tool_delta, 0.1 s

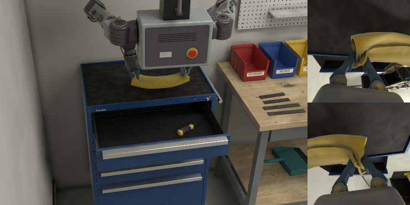R 174 1130 1992, -11 95 -28, 98 16 15, 7. L -85 1130 1951, 18 95 -23, 98 -15 15, 7. Base. Camera 1363, 1 55 83, 100 -1 0

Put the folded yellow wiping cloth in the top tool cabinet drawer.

R499501500500500500498 L499500501500500500497 B444499515
